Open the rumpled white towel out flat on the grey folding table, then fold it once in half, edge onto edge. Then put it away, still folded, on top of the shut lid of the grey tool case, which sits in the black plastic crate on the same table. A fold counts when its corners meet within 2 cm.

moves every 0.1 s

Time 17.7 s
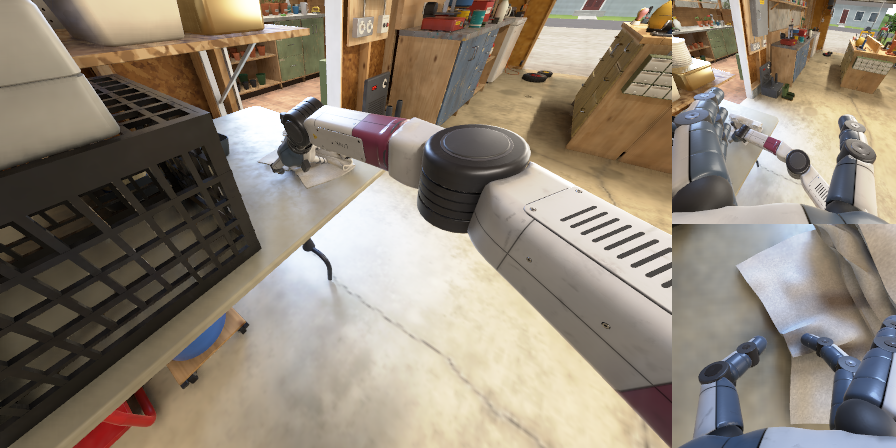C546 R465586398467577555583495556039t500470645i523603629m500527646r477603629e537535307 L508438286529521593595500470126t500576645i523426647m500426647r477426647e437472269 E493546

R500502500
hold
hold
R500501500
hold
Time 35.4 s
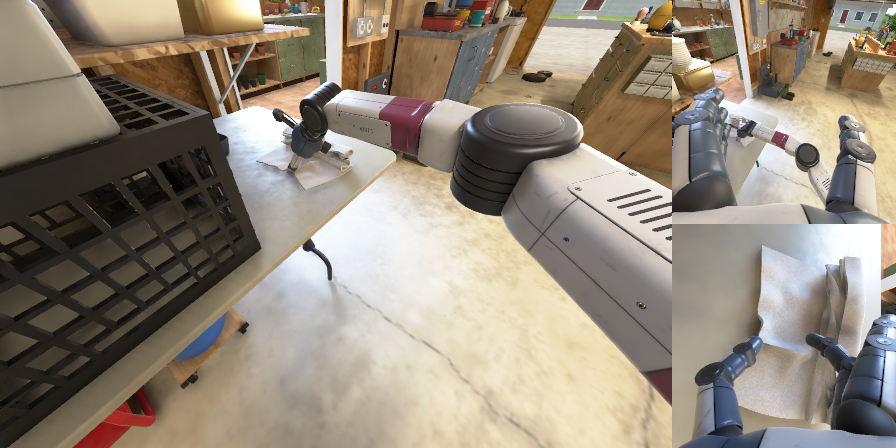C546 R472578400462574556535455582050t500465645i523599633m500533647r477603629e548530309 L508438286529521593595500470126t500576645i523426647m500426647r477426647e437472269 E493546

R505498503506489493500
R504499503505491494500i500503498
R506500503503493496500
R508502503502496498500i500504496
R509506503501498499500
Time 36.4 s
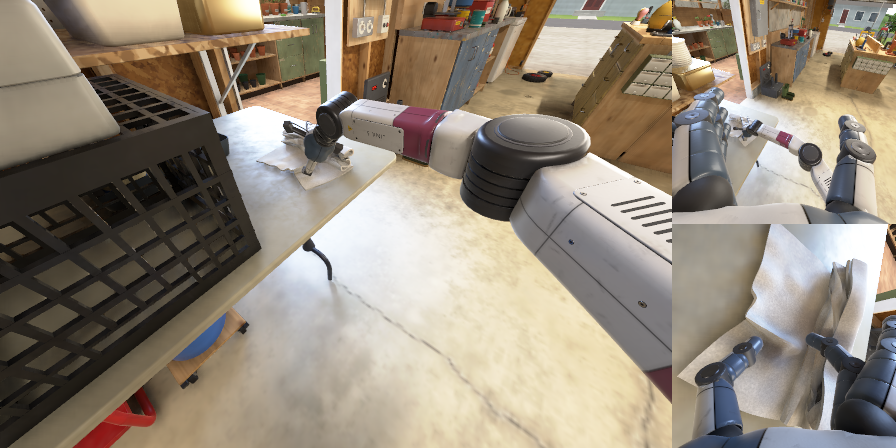C546 R477583403461573556517446583050t500465645i523602629m500533647r477603629e552533310 L508438286529521593595500470126t500576645i523426647m500426647r477426647e437472269 E493546

R500506500
hold
hold
Rt500498500
R500502500t500497500
R497502495500499500500
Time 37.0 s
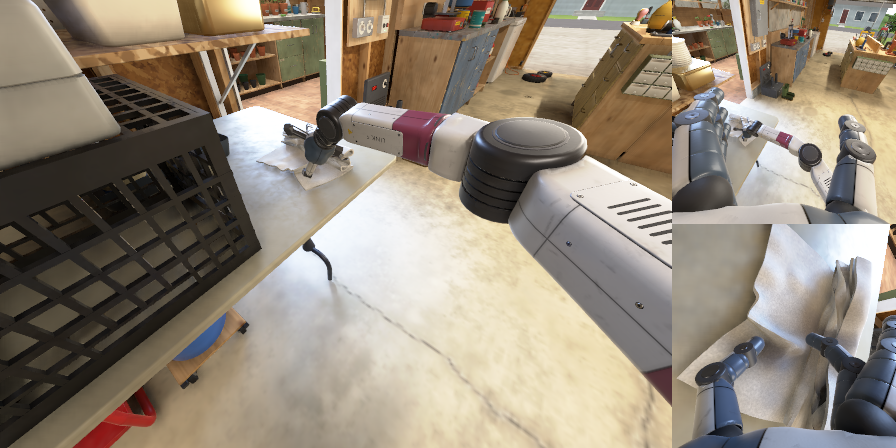C546 R477584403460573556517446583048t500467644i523602629m500533647r477603629e552534310 L508438286529521593595500470126t500576645i523426647m500426647r477426647e437472269 E493546

R493502490499496500500t500496501
R488501483499494500500t500495501
R485501478499493500500
R483501476499492500500t500494501
R483501476498491500500t500494501
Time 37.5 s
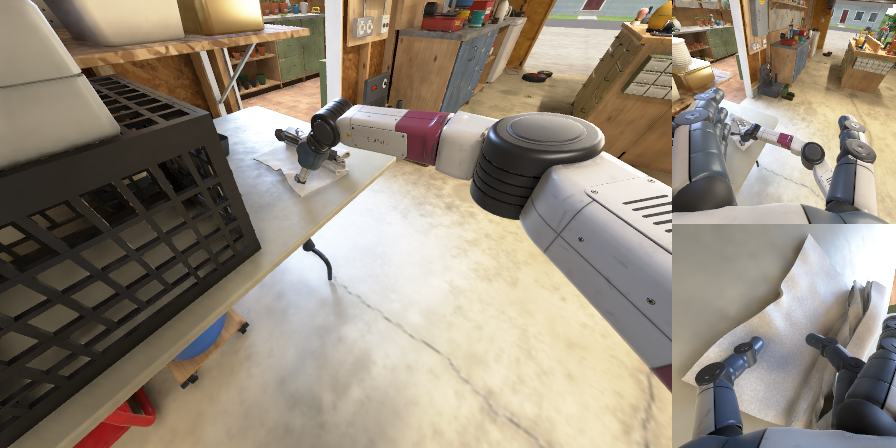C546 R471584394455574550508447585048t500467645i523602629m500533647r477603629e556532311 L508438286529521593595500470126t500576645i523426647m500426647r477426647e437472269 E493546

R483501476498491500500t500494501
R483501475498491500500t500494501
R485502474498491500500t500494501
R487502473499491500500t500494501
R490502472499491500500
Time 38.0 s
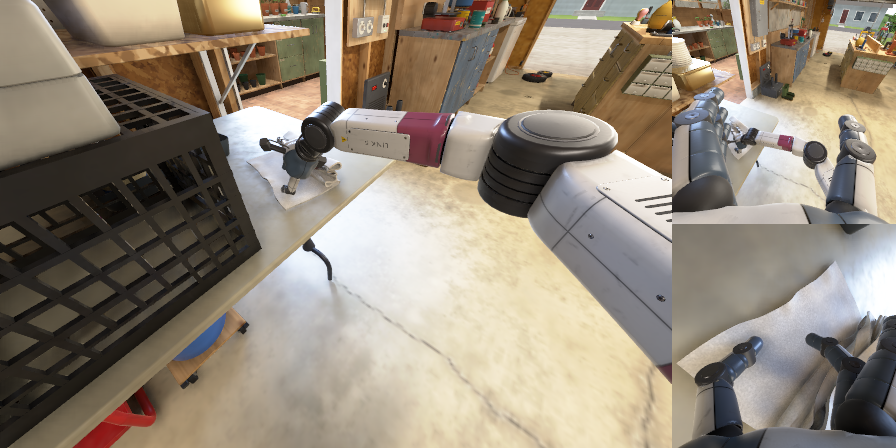C546 R464584382448575542496449586050t500466645i523602629m500533647r477603629e558532311 L508438286529521593595500470126t500576645i523426647m500426647r477426647e437472269 E493546

R493502471498492500500
R496502470497493500500
R499502470498493500500
R501502470498493499500t500494500
R503502471498493499500
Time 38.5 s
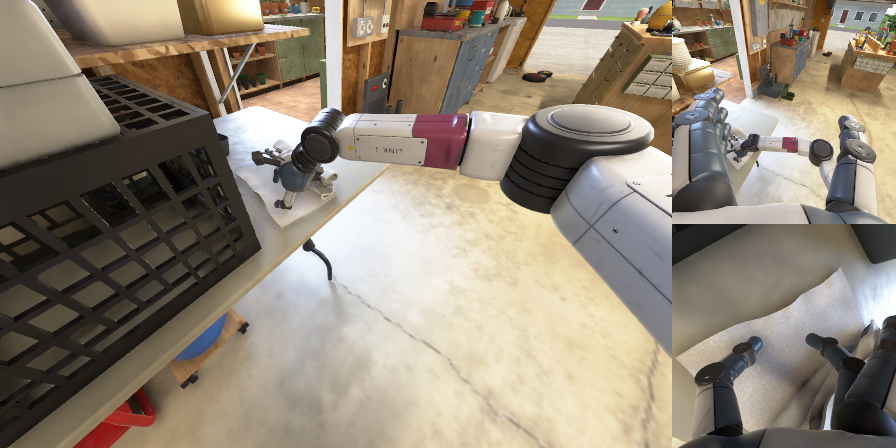C546 R462584366443576533485452586050t500465645i523602629m500533647r477603629e565530311 L508438286529521593595500470126t500576645i523426647m500426647r477426647e437472269 E493546

R503502471498493499500
R504501471498494500500
R504498473498495500500
R505493478498495499500
R506483488t500497501
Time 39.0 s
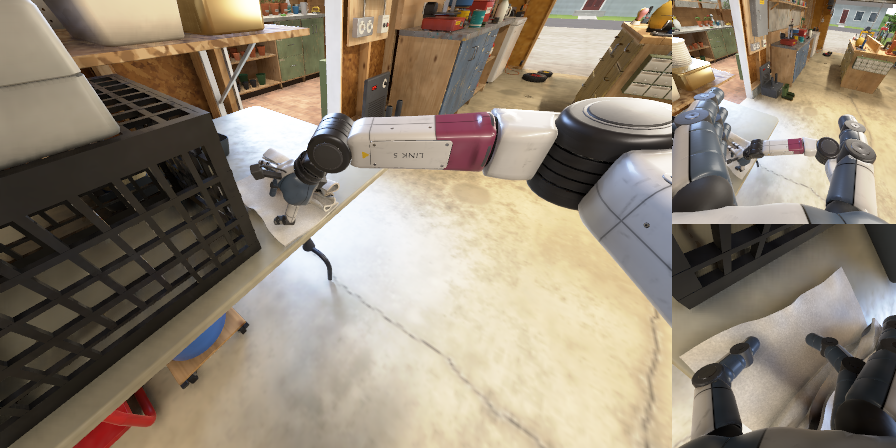C546 R464583351441577524475454585054t500461645i523602629m500533647r477603629e573528310 L508438286529521593595500470126t500576645i523426647m500426647r477426647e437472269 E493546

R507474497500500500500t500502500
R510474500499506502500t500504500
R514478500499512503500t500505500
R519478501499515504500
R522476501499517504500
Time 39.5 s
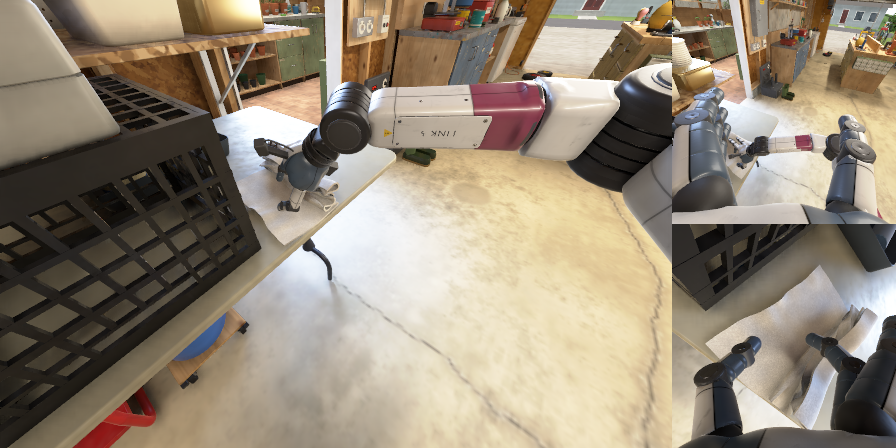C546 R471570350442575531489455588051t500464645i523602629m500533647r477603629e580520308 L508438286529521593595500470126t500576645i523426647m500426647r477426647e437472269 E493546

R522478501499516504500
R520480501499515504500
R517484501499513503500
R513486501499510502500
R509490501499507502500e507498497
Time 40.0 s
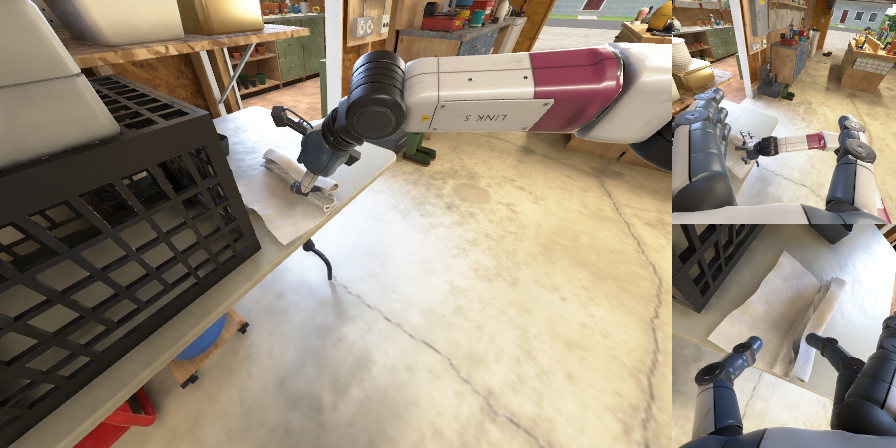C546 R481560351447572544515456589051t500465645i523602629m500533647r477603629e588513304 L508438286529521593595500470126t500576645i523426647m500426647r477426647e437472269 E493546

R506493501500505501500e506500498
R504497500500503500500
hold
hold
hold
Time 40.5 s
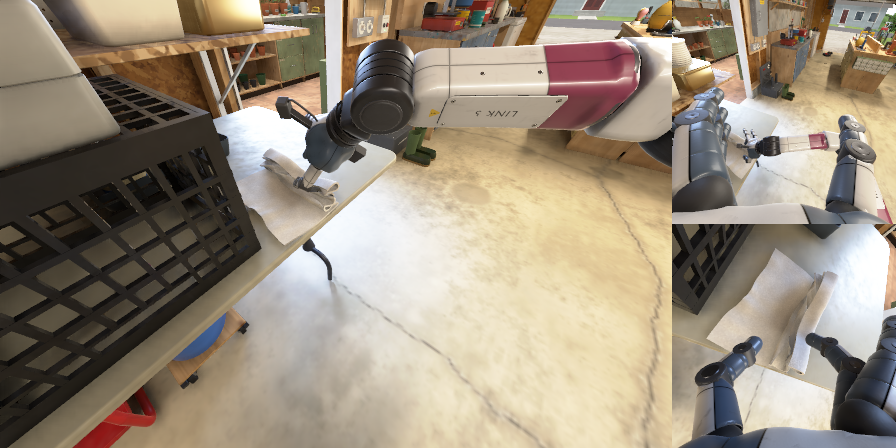C546 R483558351448572547520457588051t500465645i523602629m500533647r477603629e590513304 L508438286529521593595500470126t500576645i523426647m500426647r477426647e437472269 E493546

R500506506502498499500t500506500m500495500
R501512512505497498500
R502518518507495498500t500506500m500495500
R503521520508495497500t500506500m500495500
R504521520508495497500t500502499m500498499
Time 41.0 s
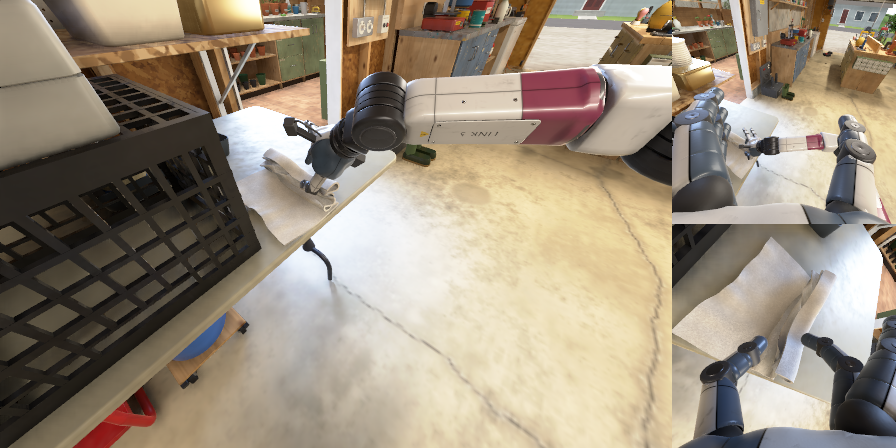C546 R483566359448569551511447584038t500472645i523602629m500527647r477603629e589517305 L508438286529521593595500470126t500576645i523426647m500426647r477426647e437472269 E493546

R502518517507495497500t500508498i500498502m500490498r500498501
R502517513505497498500t500502500i500501500m500497500r500500499
R501516509t500505499i500499501m500494499r500499501
R501516506t500499500i500501500m500502501r500502499
R500515505t500499500
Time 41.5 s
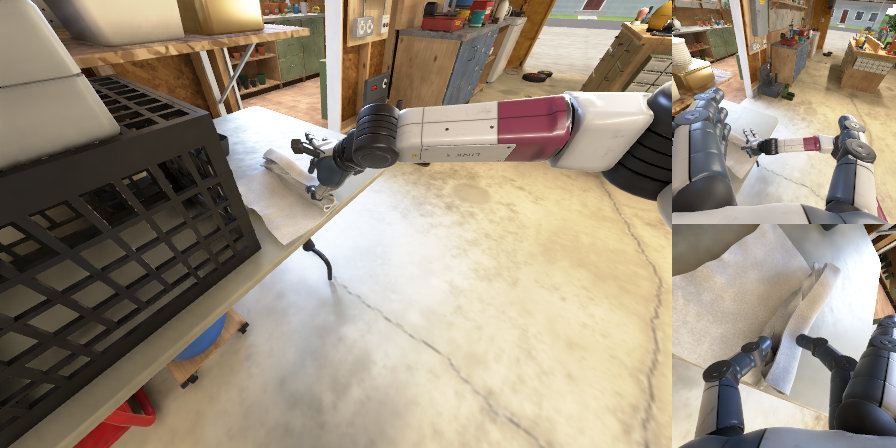C546 R484575365447567552507442581029t500476644i523601631m500522646r477603629e588522306 L508438286529521593595500470126t500576645i523426647m500426647r477426647e437472269 E493546

R502513506
R504511507
R506507508
R506503509
R504501506
